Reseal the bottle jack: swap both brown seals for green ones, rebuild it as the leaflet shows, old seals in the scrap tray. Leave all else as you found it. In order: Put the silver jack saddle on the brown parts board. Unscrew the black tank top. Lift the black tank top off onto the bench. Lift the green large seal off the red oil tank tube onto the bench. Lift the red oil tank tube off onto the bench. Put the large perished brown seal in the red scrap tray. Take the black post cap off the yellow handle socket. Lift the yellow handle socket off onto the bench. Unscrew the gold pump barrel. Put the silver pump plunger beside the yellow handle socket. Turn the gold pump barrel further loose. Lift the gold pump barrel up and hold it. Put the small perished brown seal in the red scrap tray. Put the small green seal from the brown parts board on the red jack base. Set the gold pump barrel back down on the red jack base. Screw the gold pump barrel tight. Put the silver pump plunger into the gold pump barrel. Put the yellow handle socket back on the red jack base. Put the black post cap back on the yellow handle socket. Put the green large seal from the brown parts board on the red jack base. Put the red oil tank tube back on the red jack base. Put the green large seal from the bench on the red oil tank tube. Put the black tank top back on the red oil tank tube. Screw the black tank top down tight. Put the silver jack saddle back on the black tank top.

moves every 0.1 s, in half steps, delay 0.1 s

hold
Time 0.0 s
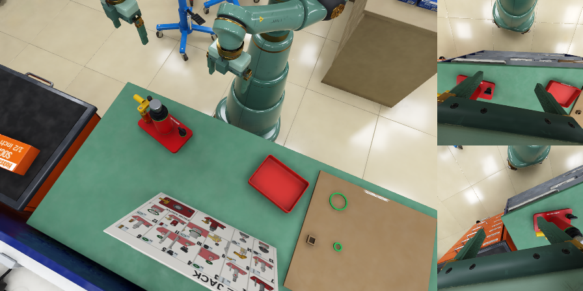C568 R433652409501600501581500441110e489612451 L507660365501600500582499442110e574615398

R500498500 L500498500
hold
R502500501e497508501 L502500501e498508504
hold
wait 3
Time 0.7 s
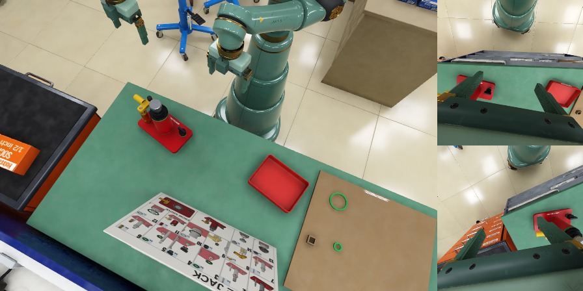C568 R433652409501600501581500441110e489613451 L507660365501600500582499442110e574616399

L500500500
Le506500485
Le512498470
Le512498470
hold
hold
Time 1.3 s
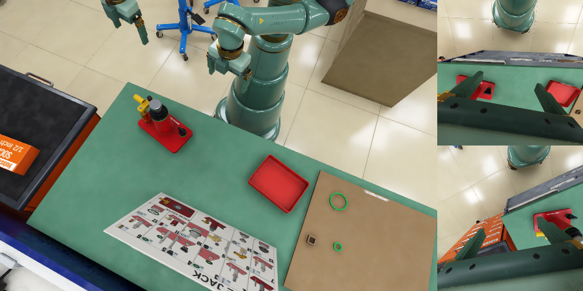C568 R433652409501600501581500441110e489613451 L507660365501600500582499442110e576616394

hold
hold
B503499500
B507499500
R498500499 B511498500
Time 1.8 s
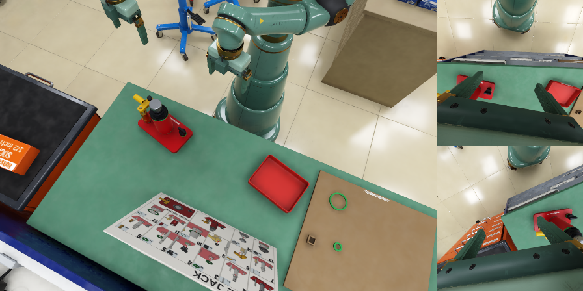C568 R433652409501600501581500441110e489613451 L507660365500600500582499442110e576616394

B515497500
B519496500
B522496500
B525495500
B527495500
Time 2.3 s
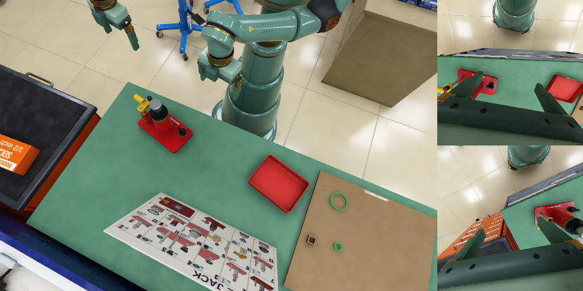C568 R425652403501600501581500441110e482613445 L500660358501600500582499442110e570616388

B528494499
B529494499
B529494500
B528495500
B527495500
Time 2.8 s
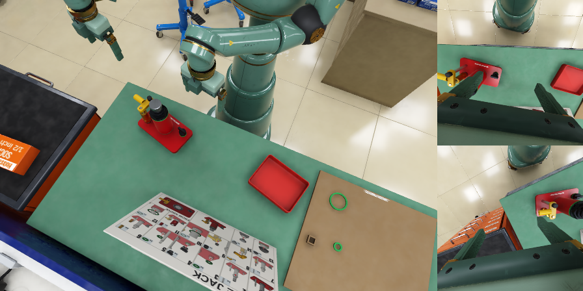C568 R414652393501600501581500441110e471613435 L488660348501600500582499442110e559616378

B524495500
B521496500
B517497500
B514497500
B509498500
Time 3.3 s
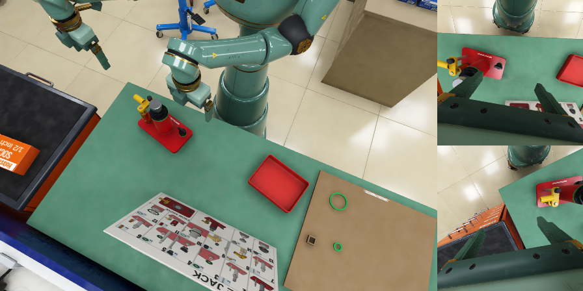C568 R406652385501600501581500441110e462613427 L480660340501600500582499442110e550616369

B505499500
hold
hold
hold
hold
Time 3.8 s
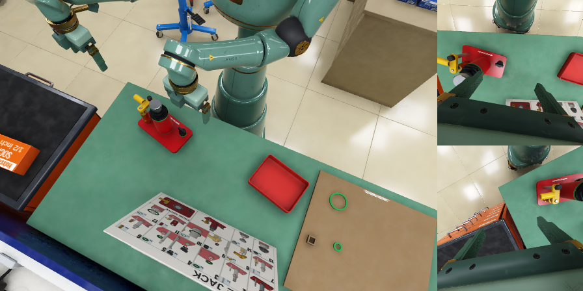C568 R404652384501600501581500441110e460613425 L479660339501600500582499442110e548616368

hold
L490500502500506500460
L477500508500512500460
L462500512500520500460
L453500515500526500475
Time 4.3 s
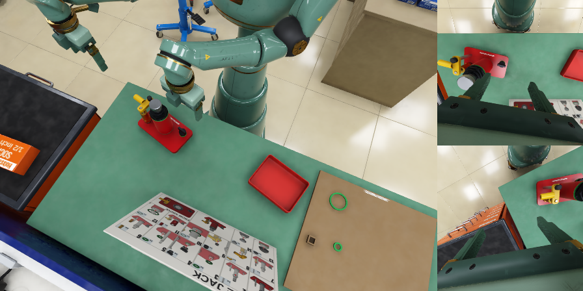C568 R405652384501600501581500441110e460613425 L475660340501600500578499438070e546615367

L446502516500528500500
L445500518499528502500
L445500518499528502500
L445500518500530500500
L446500516500530500500
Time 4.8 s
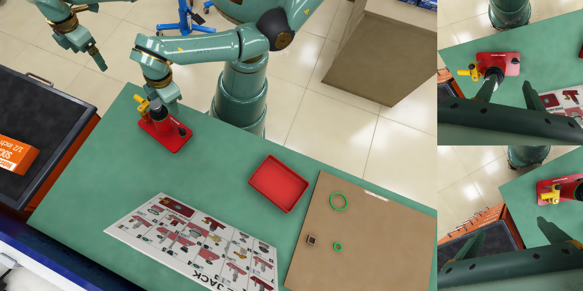C568 R404652384501600501581500441110e460613425 L461661345501600499560499420055e535607365

L448498515501528503500
L458498513501522503500
L470500509499516502500
L485500505
hold
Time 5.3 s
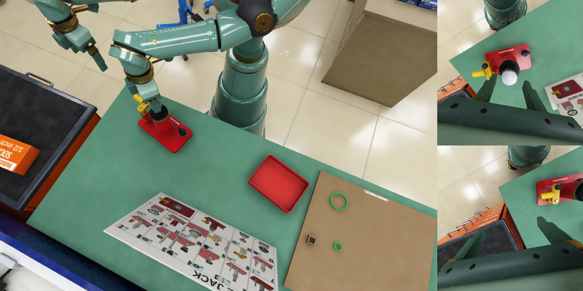C568 R404652384501600501581500441110e460613425 L449661349501600499542499409055e523596365

hold
hold
L502504501
L502510501
L502516501
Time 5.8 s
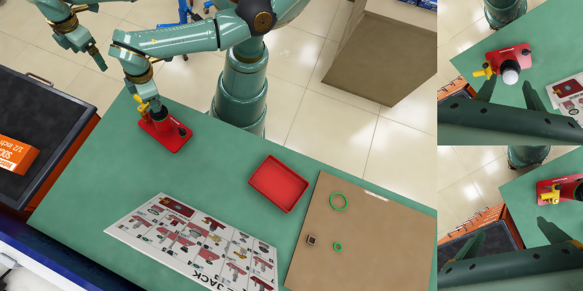C568 R404652384501600501581500441110e460613425 L449661349500600499542499409055e523596365

L502518501
L503520499
L503520499500502500500
L502518501
L501514503
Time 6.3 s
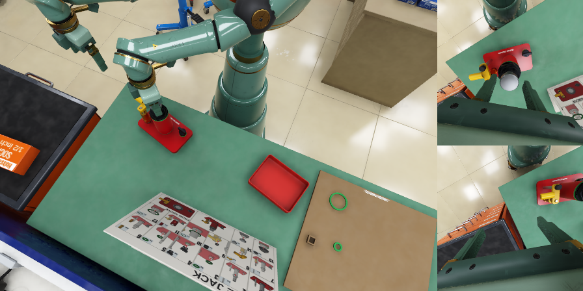C568 R404652384501600501581500441110e460613425 L450667349501600499542499409055e522595365

hold
hold
hold
L501500498
hold
hold
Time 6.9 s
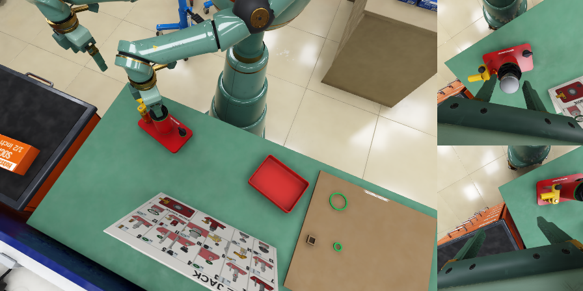C568 R404652384501600501581500441110e460613425 L450668349501600499542499409055e521595366

L499498502500500500496
hold
hold
L502500501500500500496
hold
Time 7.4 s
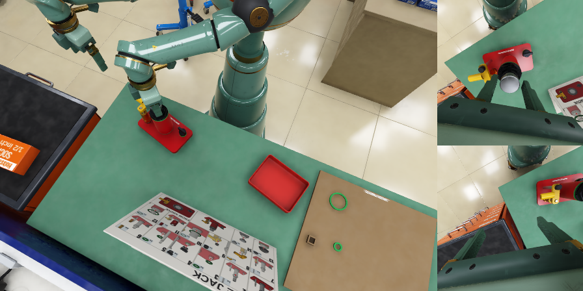C568 R404652384501600501581500441110e460613425 L450668349501600499542499409051e521594366

L502500501500500500496
hold
L500498500500500500496
hold
L500500500500500500496
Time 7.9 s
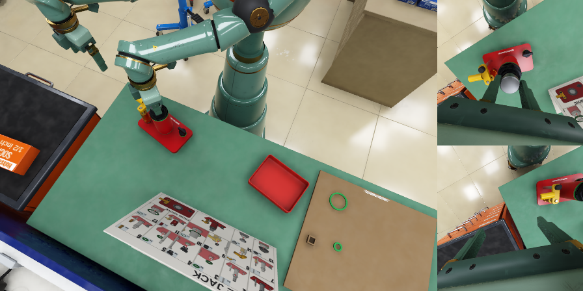C568 R404652384501600501581500441110e460613425 L450668349501600499542499409039e521594366

L502500501
L503500499500500500496
hold
hold
hold
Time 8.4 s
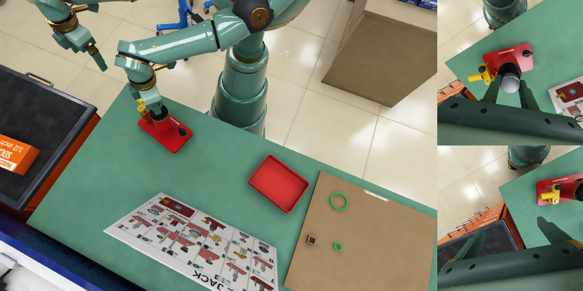C568 R404652384501600501581500441110e460613425 L450668349500600500542499409037e521594366

hold
L502498501
L502496501
L500494500
L499490502e501498492
L499490502
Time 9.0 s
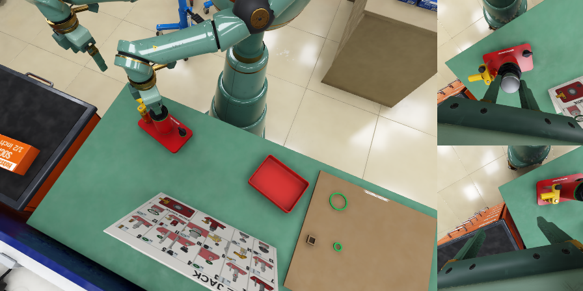C568 R404652384501600501581500441110e460613425 L450668349501600500542499409037e521595366

L500492500
hold
hold
hold
L502492501
L502486501
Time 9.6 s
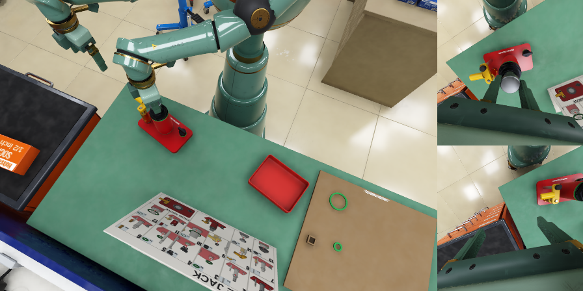C568 R404652384501600501581500441110e460613425 L450666349501600499542499409037e522595365

L502480501
L500476500
L500472500
L501474503
L501478503
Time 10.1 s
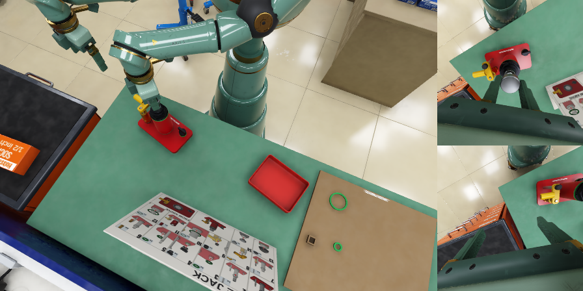C568 R404652384501600501581500441110e460613425 L450661349500600499542499409037e523596364

L502484501
L500490500
hold
hold
hold
L516496492500496500500
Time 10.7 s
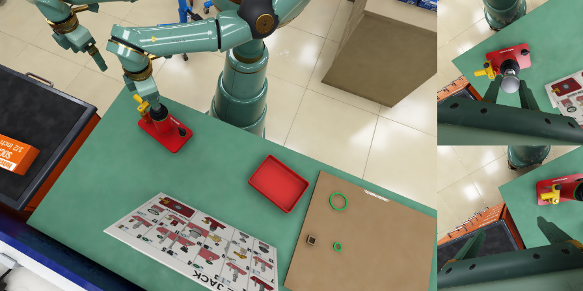C568 R404652384501600501581500441110e460613425 L450658349501600499542499409037e524596364

L536492481500494500500
L559488468500490500500
L573484461500488500500
L580484460500488500500
L580484460501488498500
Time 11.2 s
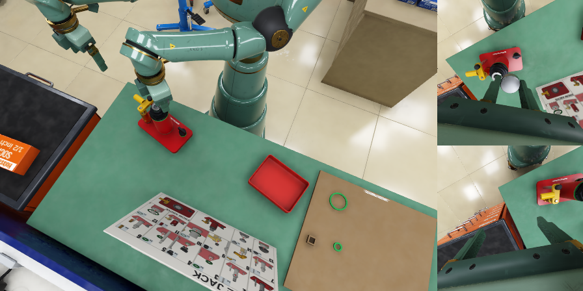C568 R404652384501600501581500441110e460613425 L460656343500600499547500412037e534605361

L577484461501486498500
L577486461501486498500e557524487
L575488460501486498500
L576486458501488498500
L577486461501488498500
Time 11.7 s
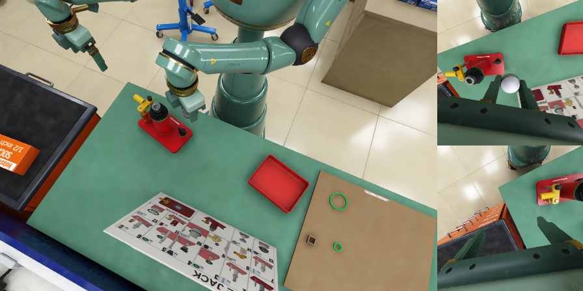C568 R404652384501600501581500441110e460613425 L480652332500600500558500418037e550613358

L577486461499486497500
L575490456499486497500
L571492449501488498500
L569494444500490500500
L568496442500490500500
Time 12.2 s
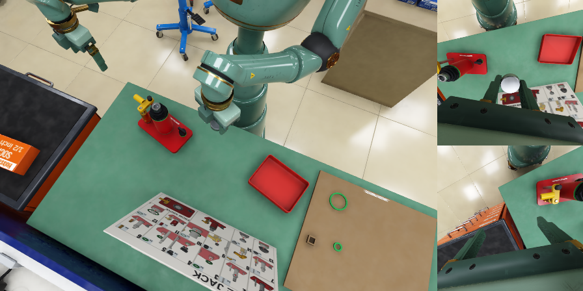C568 R404652384501600501581500441110e460613425 L500649320501600500567499425037e563616355

L567496443500488500500e557486463
L566494445500488500500
L567492443500488500500
L565494443500488500500
L565494443500488500500
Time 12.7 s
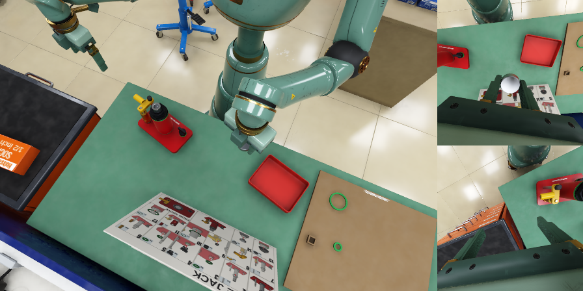C568 R404652384501600501581500441110e460613425 L518648305500600500574500433037e577613348

L568494442498488499500
L565494443498488499500
L562494446500490500500
L562492446500490500500e521486485
L564492445498488499500
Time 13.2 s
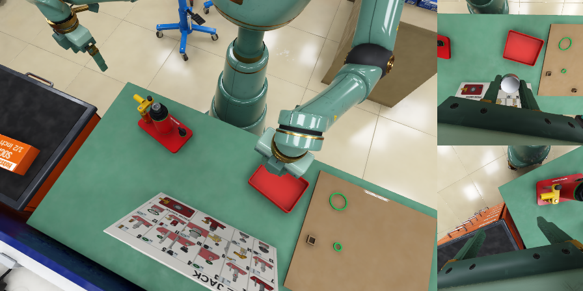C568 R405652384501600501581500441110e460613425 L535647290500600500580500441037e586609343

L566492445499488497500
L566492445500488500500
L566492445500488500500
L566494445498490499500
L566492445498490499500
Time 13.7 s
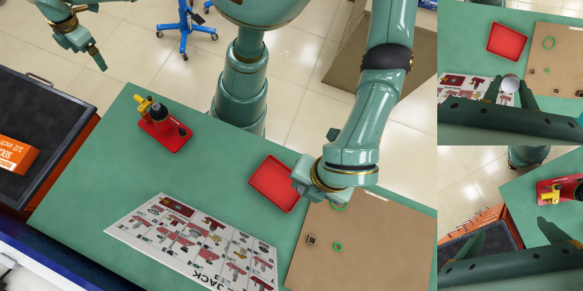C568 R404652384501600501581500441110e460613425 L552645275500600500586500449037e592604338

L562492446498488499500
L552494454498490499500
L539496469498494499500
L521498485
L507496494500498500500
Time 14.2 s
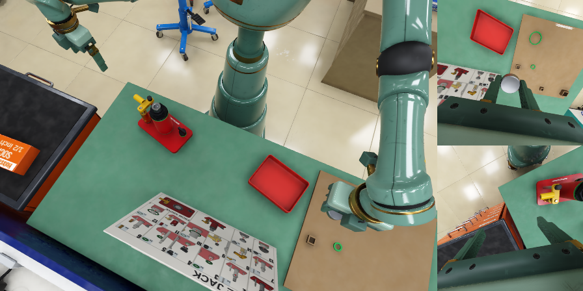C568 R405652383501600501581500441110e460613425 L567644262501600500590499457037e594598332

hold
L499498502
hold
hold
R499502502 L502500501
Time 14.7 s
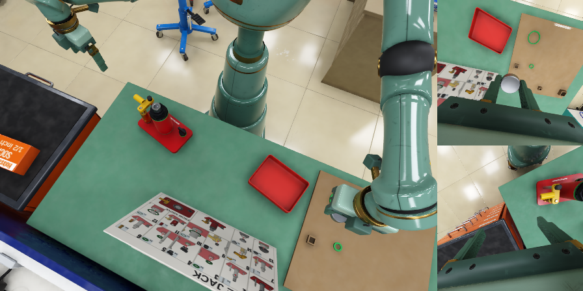C568 R404652383501600501581500441110e460613425 L567644261501600500591499458037e594597332

R499510502e500510500 L502508501e500512500
R500520500e500524500 L502520501e503522499
R502532501e500536500 L499532502e505532498
R500540500e500542500 L500540500e507536499
R500550500e503544499 L500550500e505540498
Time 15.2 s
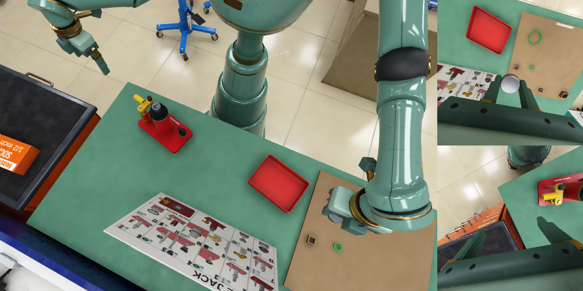C568 R405657384501600501581500441110e460617425 L568650261501600500591499458037e595601332

R499552502e503544499 L500552500e504542500
R501548503e503544499 L500546500e505540498
R502544501e500544500 L502540501e507540499
R500542500e500544500 L502538501e505540498
R499542502e500544500 L501542503e505542498
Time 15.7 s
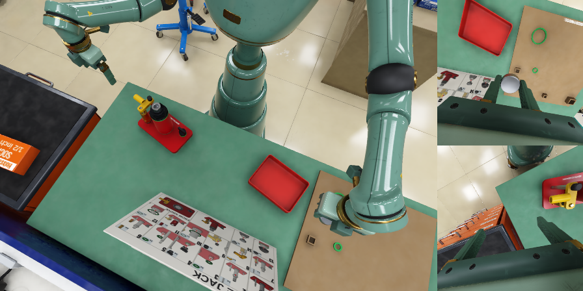C568 R405670383501600501581500441110e461629425 L568662261501600500591499458037e596612331

R499544502e500544500 L499544502e505542498
R500542500e500544500 L499540502e505540498
R500542500e500544500 L500540500e505540498
R499542502e500544500 L500542500e505540498
R501540503e498544499 L500538500e506538496
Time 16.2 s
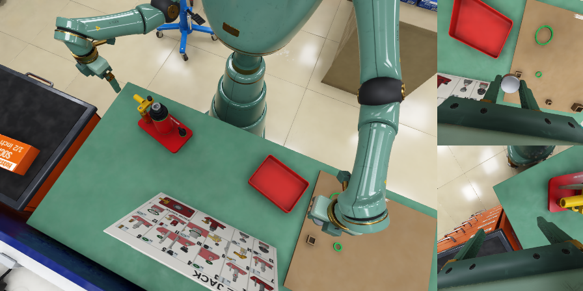C568 R404682383501600501581500441110e461640425 L568674261501600500591499458037e597622331

R502538501e498544499 L500536500e506538496
R502542501e498544499 L499540502e506540496
R499542502e498544499 L499540502e508538497
R499540502e498544499 L502538501e508538497
R499538502e498544499 L502538501e509536495
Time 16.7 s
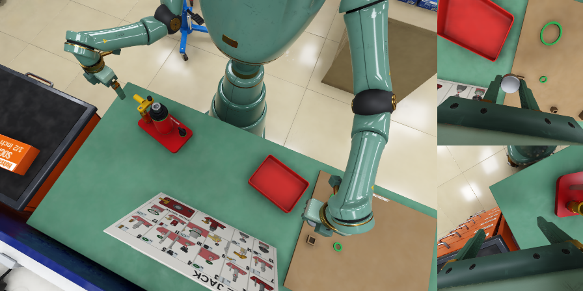C568 R405693384501600501581500441110e461652425 L568685261501600500591499458037e599633330

R500540500e498544499 L499540502e510536496
R500538500e498544499 L500536500e511532494
R500528500e493544501 L500526500e514528493
R500516500 L500514500
Re497514501 Le510502496
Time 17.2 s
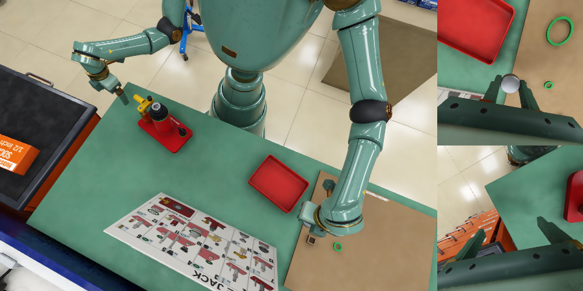C568 R404702383501600501581500441110e460664425 L568694261501600500591499458037e602641329

hold
R501500503
hold
hold
L505500493
L509500484
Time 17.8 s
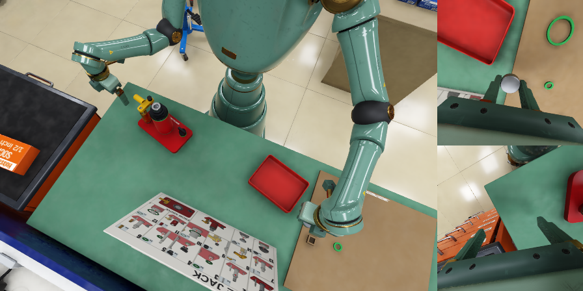C568 R404702383501600501581500441110e460665425 L568694261501600500591499458037e603642328

L512502470
L516502461
L518502458
L517500459
L514500467
